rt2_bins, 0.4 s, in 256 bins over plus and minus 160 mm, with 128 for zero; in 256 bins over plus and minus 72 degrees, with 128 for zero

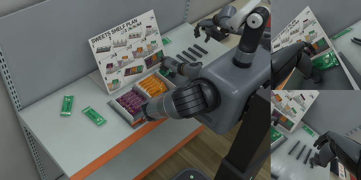R 469 -374 154, 0 0 -100, 100 0 0, 42, tips 17 17 124, 26 76 125, 6 76 125, -13 40 67. L 505 -148 27, 47 0 -88, -87 -15 -46, 33, tips 17 -13 110, 27 -80 111, 6 -44 70, -13 -41 62. Base. Camera -307 838 1194, 50 -47 -73, -66 -75 3

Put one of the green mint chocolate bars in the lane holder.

0 128 128 128 128 128 128 142 128 128 128 128 128 128 128 128 128 128 128 128 119 130 152 128 129 128 162 128 128 129 128 127 130 128 128 131 128 129 131 128 128 128
